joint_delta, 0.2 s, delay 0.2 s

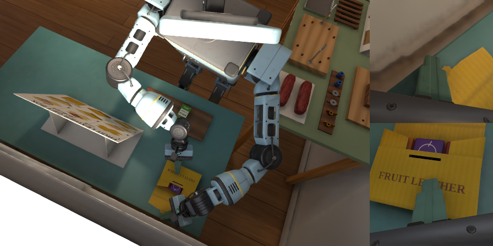R joints 119 -4 -104 87 -131 59 76, 539 169 49, 54 35 -77, 52 -85 -2, 0. L joints 92 37 -64 70 -103 47 -19, 721 223 16, 53 -43 -72, -66 -75 -3, 0. Torso joints 354. Base. Camera 730 220 1069, -36 -13 -93, -54 84 9

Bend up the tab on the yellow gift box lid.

R491495491484505497493500 L498502499505498499504500 B500500500
